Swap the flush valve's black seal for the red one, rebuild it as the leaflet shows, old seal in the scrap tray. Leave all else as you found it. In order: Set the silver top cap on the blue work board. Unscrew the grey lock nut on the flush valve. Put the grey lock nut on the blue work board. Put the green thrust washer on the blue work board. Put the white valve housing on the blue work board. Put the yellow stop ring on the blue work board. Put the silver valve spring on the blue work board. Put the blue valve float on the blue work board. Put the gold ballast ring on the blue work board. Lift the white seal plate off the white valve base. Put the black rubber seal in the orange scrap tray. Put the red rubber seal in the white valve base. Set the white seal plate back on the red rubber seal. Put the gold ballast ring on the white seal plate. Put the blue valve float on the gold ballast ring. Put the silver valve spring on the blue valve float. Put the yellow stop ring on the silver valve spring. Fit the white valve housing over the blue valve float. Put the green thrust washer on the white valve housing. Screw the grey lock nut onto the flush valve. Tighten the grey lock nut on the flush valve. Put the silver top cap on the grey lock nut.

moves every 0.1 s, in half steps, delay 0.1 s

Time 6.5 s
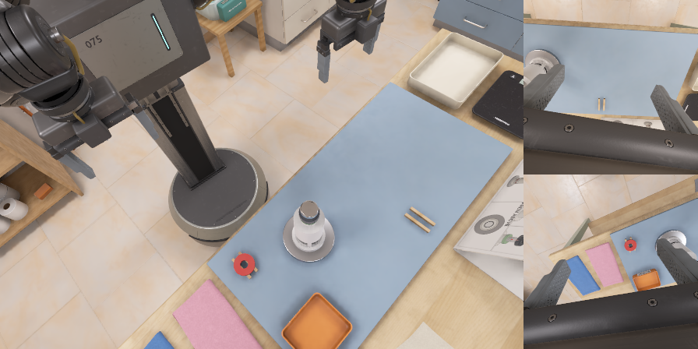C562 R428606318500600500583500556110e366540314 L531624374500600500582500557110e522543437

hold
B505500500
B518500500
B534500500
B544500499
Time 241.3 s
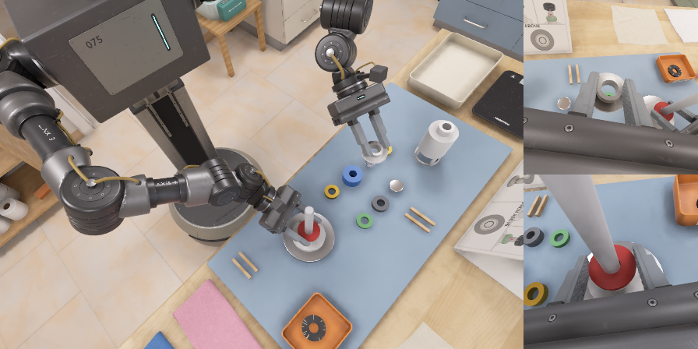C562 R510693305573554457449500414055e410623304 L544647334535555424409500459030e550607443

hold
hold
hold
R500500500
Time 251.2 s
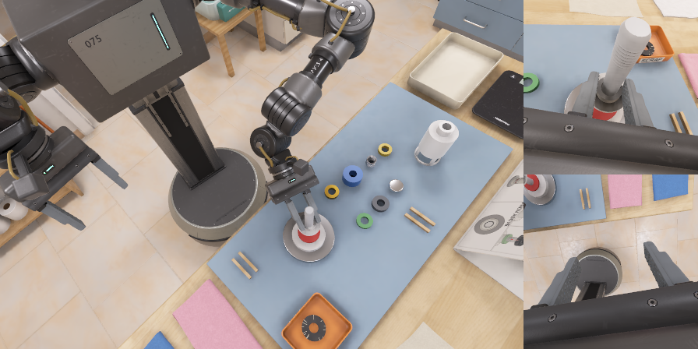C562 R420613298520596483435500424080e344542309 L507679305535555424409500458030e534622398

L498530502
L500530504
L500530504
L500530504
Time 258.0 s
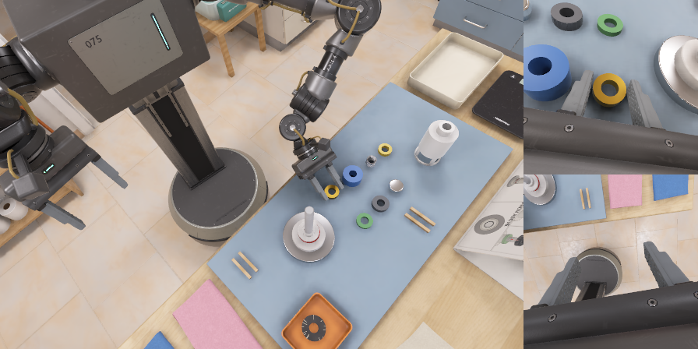C562 R420613298520596483435500424080e344542309 L526705336547555431417500444044e543629420

hold
L500498500500500500495
hold
L500498500500500500495
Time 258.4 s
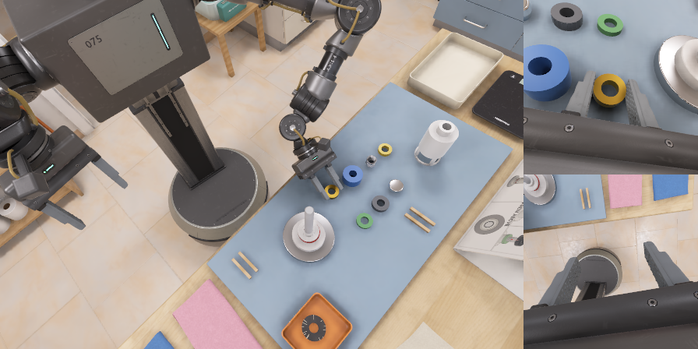C562 R420613298520596483435500424080e344542309 L526705336547555431417500444038e543629420

hold
L500500502
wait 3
L500482500
L500464500
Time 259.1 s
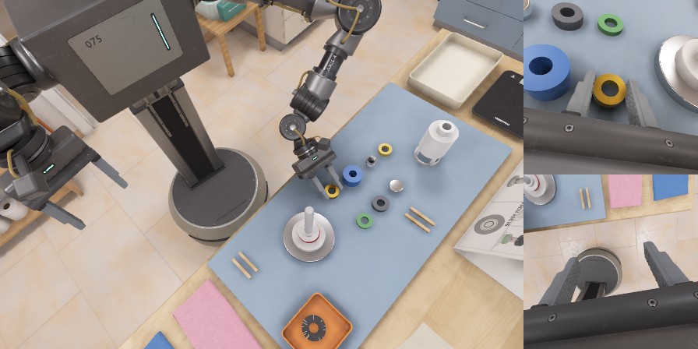C562 R420613298520596483435500424080e344542309 L526705336547555431417500444038e544629421

L500446500
L498440500
L500432496
L500426492500502500500
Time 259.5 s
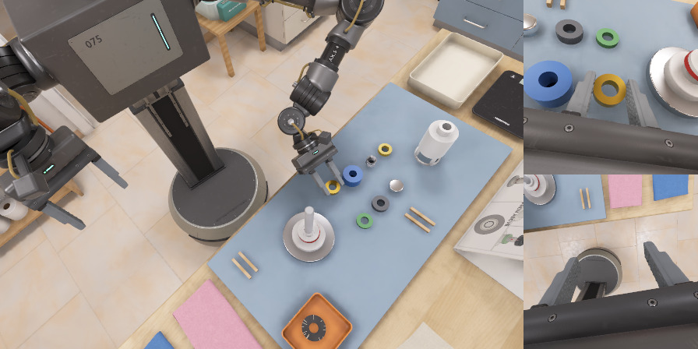C562 R420613298520596483435500424080e344542309 L526694336547555431417500444038e545627426

L500416486500504500500
L500406482500506500500
L500400480500504498500
L498396480500504498500e494422456
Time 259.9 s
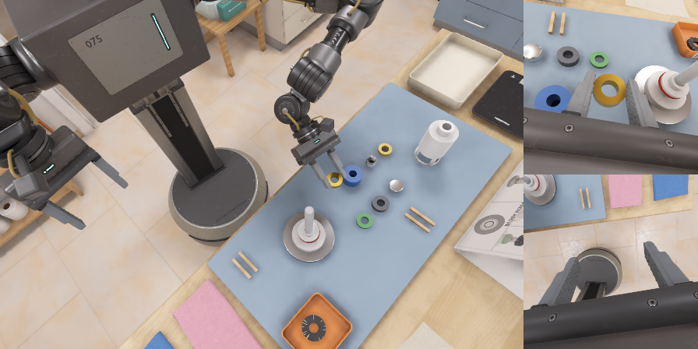C562 R420613298520596483435500424080e344542309 L526678333544554429415499447038e546621423

L496396474500506500500e492414458
Re500500500 L490398468502506500500e490418464
L480414460502508500500e484434462
L469426448500508500500
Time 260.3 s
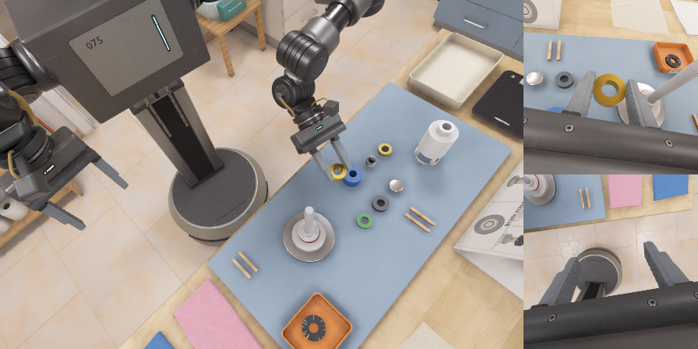C562 R420613298520596483435500424080e344542309 L525658328542554427413500450038e544606416

L457456440500508500500
L449470431500508500500
L445482431500508500500
L447486435500508500500
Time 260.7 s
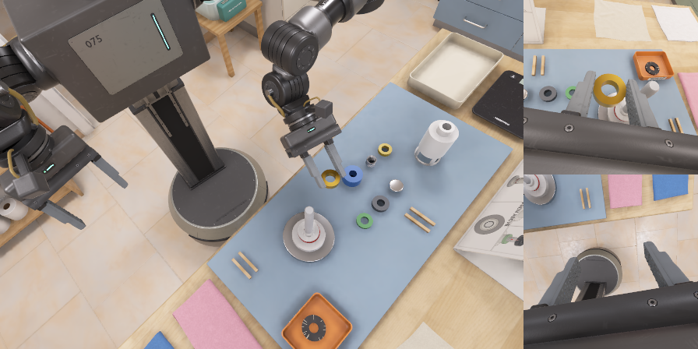C562 R420613298520596483435500424080e344542309 L517649316538555425411500455038e538601404

L456494450498506500500
L468502466498504500500
L480510480
L486514488500502500500
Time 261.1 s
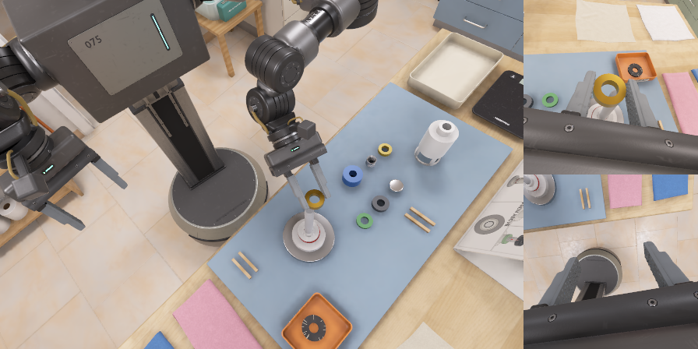C562 R420613298520596483435500424080e344542309 L509649307535554424409500458038e533602396

L492518492
L492518494
hold
hold
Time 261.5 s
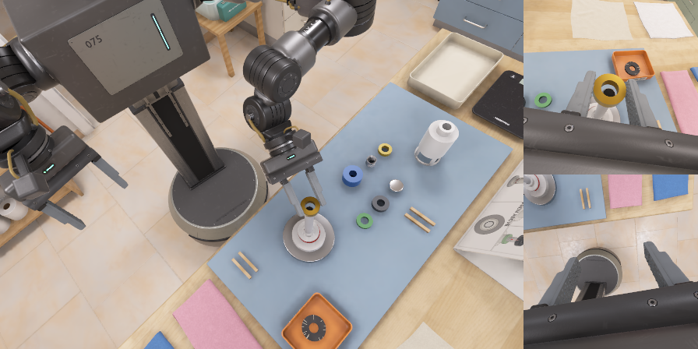C562 R420613298520596483435500424080e344542309 L507652305535554424409500459038e533604395

hold
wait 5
L500500500
L502502500
L502506498
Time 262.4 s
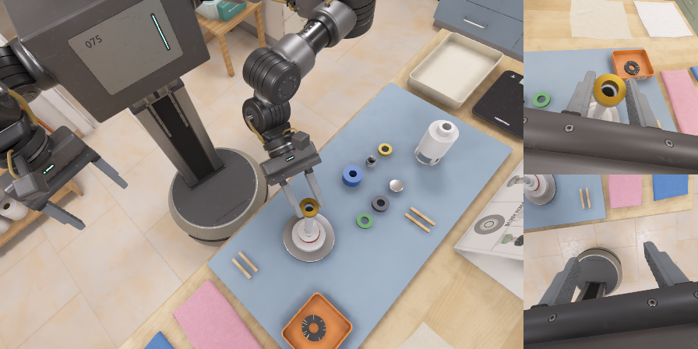C562 R420613298520596483435500424080e344542309 L507652305535554424409500459038e533604395

L502508500
L500510500
L500508500
L500508500
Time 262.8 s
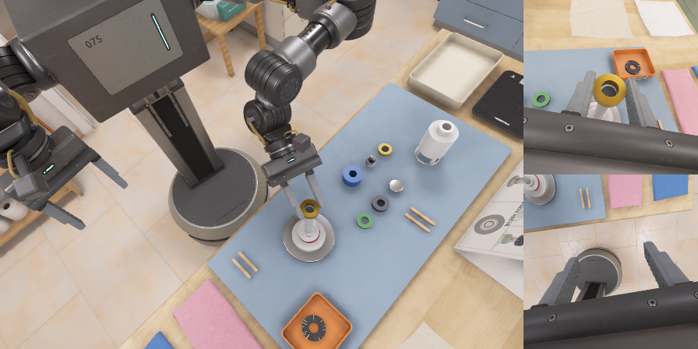C562 R420613298520596483435500424080e344542309 L508654305535555424409500459038e533606395

L500510500
L500512500
L500512500
L502510502
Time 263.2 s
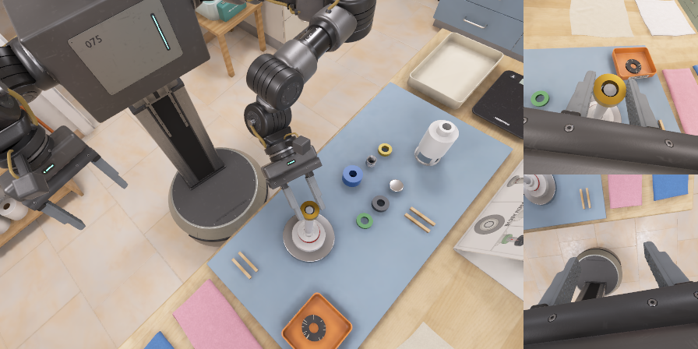C562 R420613298520596483435500424080e344542309 L508656305535554424409500459038e533607395

hold
hold
hold
L500510500
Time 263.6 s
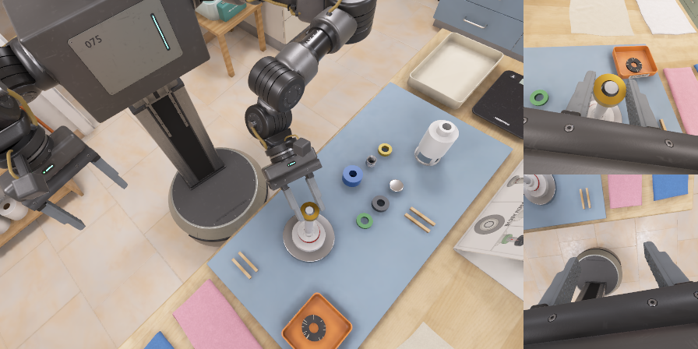C562 R420613298520596483435500424080e344542309 L508657305534554424409500459038e533608396

L500520500
L500528502
L500530502
L500530502e502516504
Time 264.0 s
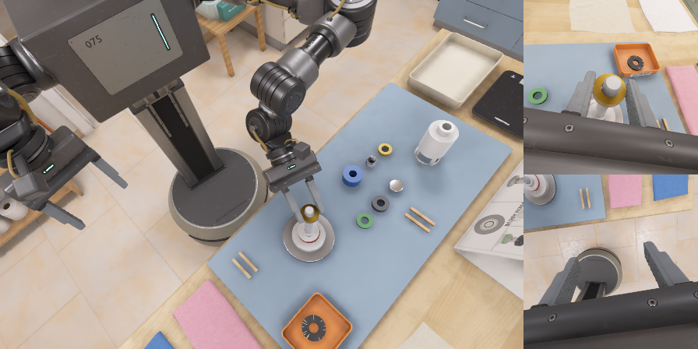C562 R420613298520596483435500424080e344542309 L508662305535555424409500459038e534611396

L500530500e502514502
L500530500
L500532500
L500530500
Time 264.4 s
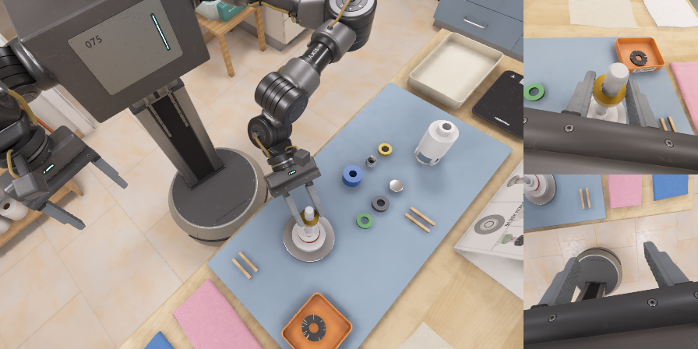C562 R420613298520596483435500424080e344542309 L508668305535555424409500459038e534615396

L500532500
L500532500
L502530500
L502530500
